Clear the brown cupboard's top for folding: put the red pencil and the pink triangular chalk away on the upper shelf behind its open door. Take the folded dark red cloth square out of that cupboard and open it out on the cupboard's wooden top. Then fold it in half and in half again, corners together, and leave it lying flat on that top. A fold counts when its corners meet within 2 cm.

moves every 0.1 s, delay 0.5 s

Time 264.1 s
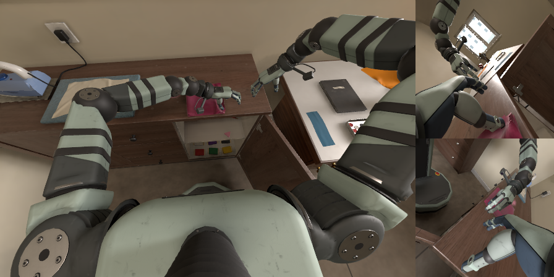C566 R561613355517599501402517495079t515494605i520586605m505586605r492534556e589534294 L526624348545589500412545487064t513499604i520422605m505422605r492466556e428572304

Rt490509496i500500499m500502498
Rt494499504i501494506m500479513r502497502 Lt501502501
Rt492491511i502484514m500432512r503455518
Rt486486513i502480515m501412479r506418499
Rt481485511i501484511m501433455r506423464
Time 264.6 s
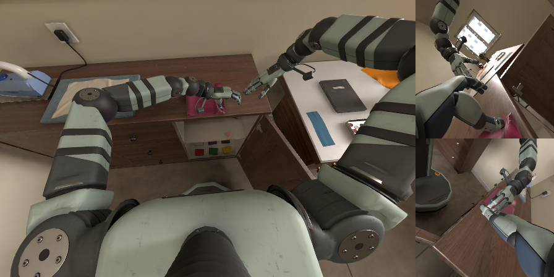C566 R561613355517599501402517495030t557579567i522620583m504624590r484611592e589534294 L526625347545589500412545487064t513499604i520422605m505422605r492466556e428572304

Rt484489506i501491505m501472457r502455452
Ri500492504r501489467
Rt497498500 Lt500502499
Rt500499499m500501495r500500495
Rr500501496 L500500498
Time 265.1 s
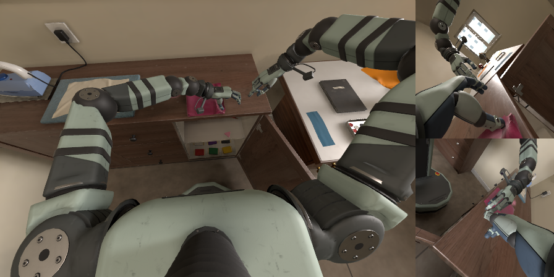C566 R561613355517599501402517495000t540574577i524603597m504545589r491556596e589534294 L526624348545589500412545487064t513499605i520422605m505422605r492466556e428572305

L500498498
L499496499
L498493500
L495490499t500499500
L491488498
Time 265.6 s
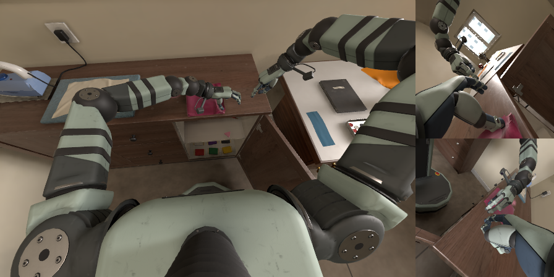C566 R561613355517599501402517495000t528566579i524593602m505533556r492531552e589534294 L526624347545589500412545487064t513499604i520422605m505422605r492466556e428572304

R498500499 L485489498t500495500i500504500m500503500e488496497
R496502501500500501500 L480491499500500501500i500502500m500501500e486499495
R492505503500500504500 L477495499500499502500t500491501i500504501m500504500r500500499e484496495
R488510506500500507500 L476498499501499503500t500497500i500502500m500502500r500501500
R484513509500500510500 L476501498501499503500t500495500i500505500m500505500
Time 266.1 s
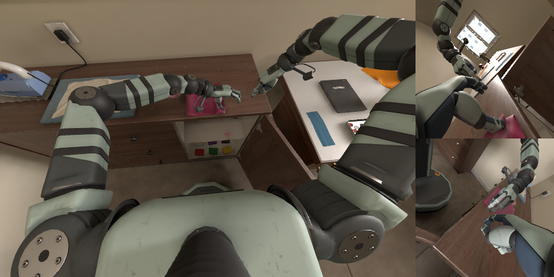C566 R561613355517599501402517495000t528566579i524593602m505534554r492532550e589534293 L524622347545589500412545487066t513500604i520422605m505422605r492466556e427570304

R480517510499500512500 L476504499501499504500t500494500i500508500m500508500
R478517511499500512500 L477505499501498505500t500491500i500510500m500510500
R479517511500500512500 L478505499501498505500t500489500i500511500m500511500r500499500
R479516510500501511500 L479505499501499504500t500499500i500502500m500503500
R480515508500501509500 L482506499501499503500t500494499i500503499m500504499r500499499
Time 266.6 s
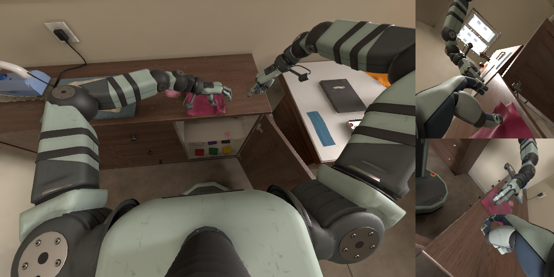C566 R558615357510599501401510495000t528566579i524593602m505534554r492532549e590537295 L514619347543590502410542486054t513493605i520427606m505426605r492466555e419567302

R481513505500500506500 L487506500501499503500t500501500i500502500m500502500r500501500
R482511501 L493506500t500497500i500505500m500505500r500501500
R485507498501500502500 L497505499t500501500i501500500m500500501
R489504497 L499504498t500491499i500503499m500503499r500499499
R495501498500500500500 L500502498t500499500i500502500m500502500r500499500
